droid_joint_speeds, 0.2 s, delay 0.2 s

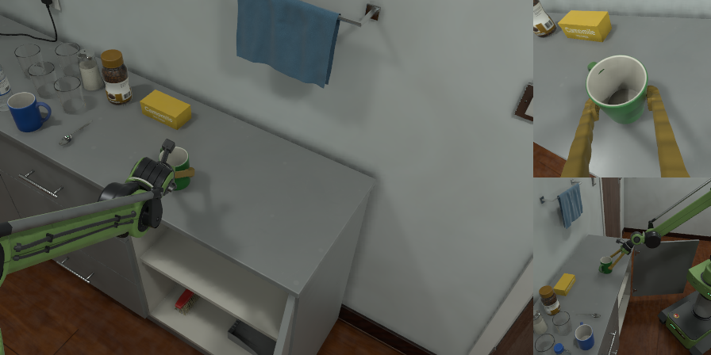R joints 33 17 129 18 44 -24, 742 -382 861, 71 -21 -67, -28 -96 0, 74. Torso joints 25. Camera -288 -367 1893, 67 -18 -72, -22 -97 3

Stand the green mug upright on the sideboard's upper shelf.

[0.09, -0.37, -0.14, -0.13, -0.03, 0.15, 0.33, 0.000]
